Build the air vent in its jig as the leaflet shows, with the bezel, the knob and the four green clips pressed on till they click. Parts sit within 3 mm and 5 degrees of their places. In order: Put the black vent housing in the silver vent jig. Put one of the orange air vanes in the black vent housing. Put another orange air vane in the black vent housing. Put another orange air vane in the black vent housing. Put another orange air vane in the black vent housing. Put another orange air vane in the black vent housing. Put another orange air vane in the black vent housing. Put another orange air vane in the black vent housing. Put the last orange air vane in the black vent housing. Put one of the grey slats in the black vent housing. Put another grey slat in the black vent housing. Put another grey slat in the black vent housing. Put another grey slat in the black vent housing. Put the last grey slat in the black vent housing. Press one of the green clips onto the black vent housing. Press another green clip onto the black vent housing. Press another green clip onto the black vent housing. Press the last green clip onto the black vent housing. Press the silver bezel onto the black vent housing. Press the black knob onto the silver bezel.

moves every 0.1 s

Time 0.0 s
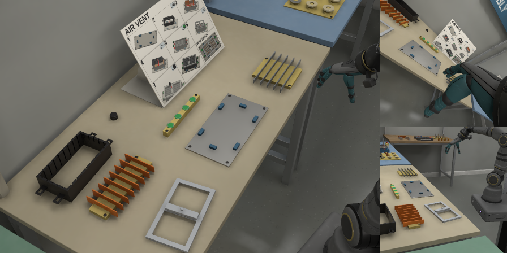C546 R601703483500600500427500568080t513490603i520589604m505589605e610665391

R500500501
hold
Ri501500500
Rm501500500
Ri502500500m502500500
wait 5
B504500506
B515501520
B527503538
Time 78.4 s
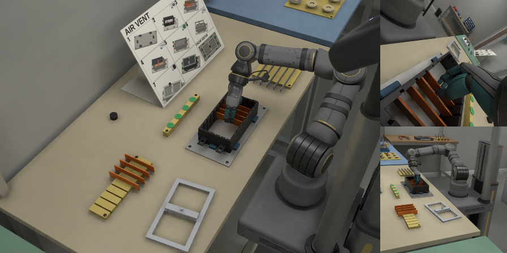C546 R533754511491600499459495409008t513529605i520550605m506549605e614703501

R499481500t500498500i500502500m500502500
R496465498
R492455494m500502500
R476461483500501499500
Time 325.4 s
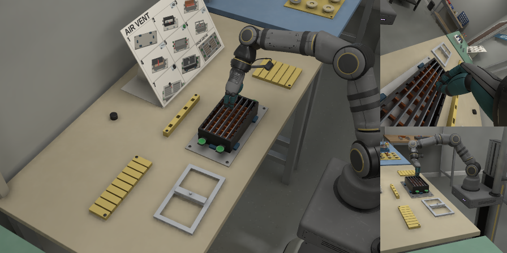C546 R532740511489599500451494413000t513537604i520543605m505542605e609681489

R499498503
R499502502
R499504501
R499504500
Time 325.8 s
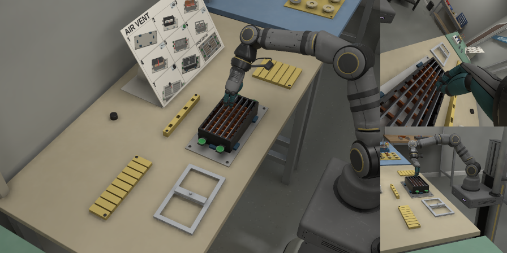C546 R532740511486599499451492413000t513537604i520543605m505542605e610682489

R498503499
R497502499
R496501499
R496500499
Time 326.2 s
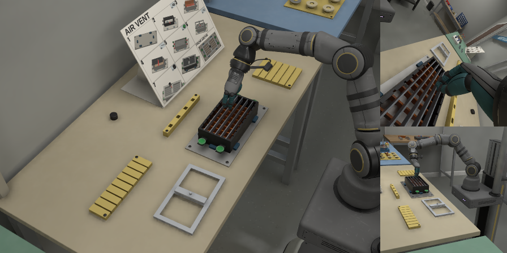C546 R531740511486599499451492413000t513537604i520543605m505542605e609682490

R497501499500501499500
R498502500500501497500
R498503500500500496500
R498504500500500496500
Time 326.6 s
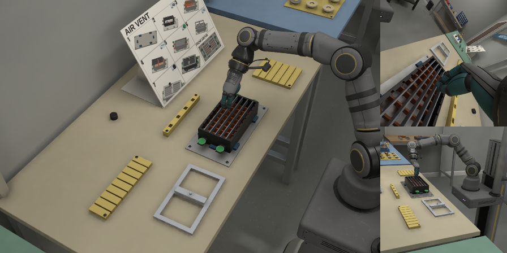C546 R530741511488599499450493414000t513537604i520543605m505542605e608683490

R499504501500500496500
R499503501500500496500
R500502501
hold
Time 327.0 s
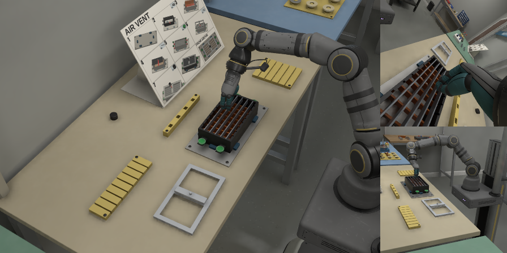C546 R530742511492600499450495413000t513537604i520543605m505542605e606684490

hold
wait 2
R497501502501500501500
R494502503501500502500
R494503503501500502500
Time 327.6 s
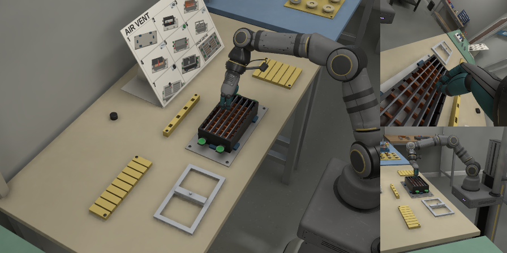C546 R529743512492600499450496413000t513537604i520543605m505542605e606684491

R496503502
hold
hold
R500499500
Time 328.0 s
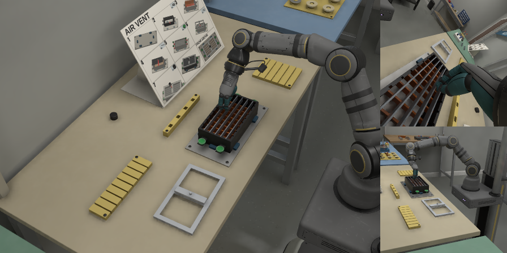C546 R528743512491600500450496413000t513537604i520543605m505542605e605685491

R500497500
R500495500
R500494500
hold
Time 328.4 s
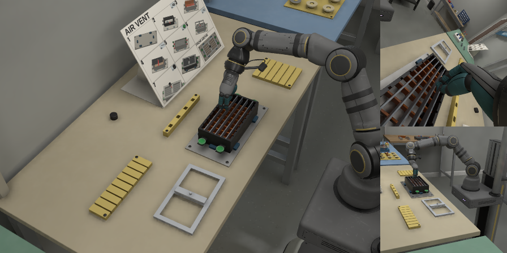C546 R528742512491600500450496413000t513537604i520543605m505542605e605685491

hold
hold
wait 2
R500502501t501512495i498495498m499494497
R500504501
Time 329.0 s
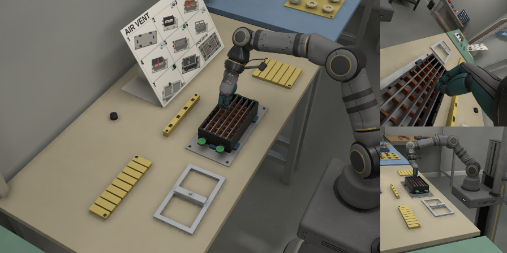C546 R528742512491600500450496413000t513538604i520543605m505541605e605685491

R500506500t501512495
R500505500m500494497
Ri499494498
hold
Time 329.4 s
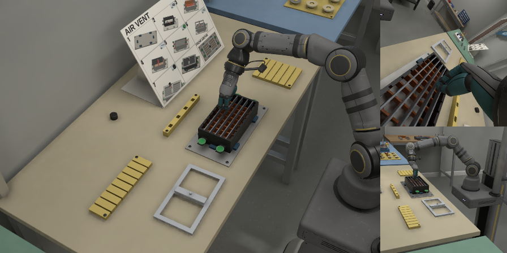C546 R528744512491600500450496413000t513538604i520543605m504541605e605685491

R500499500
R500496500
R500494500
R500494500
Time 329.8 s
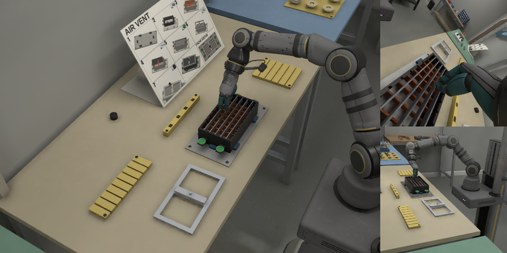C546 R528743512491600500450496413000t513538604i520543605m504541605e605685491

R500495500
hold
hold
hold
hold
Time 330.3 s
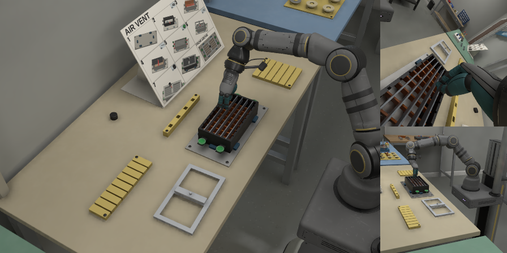C546 R528742512491600500450496413000t513538604i520543605m504541605e605685491

R498500494t501509496i499497498m500497497
R494500485t500496500i500507501m501508500
R489500470500500499500t500481501i501516501m501521502
R485500458t500477501i500519500m501521501
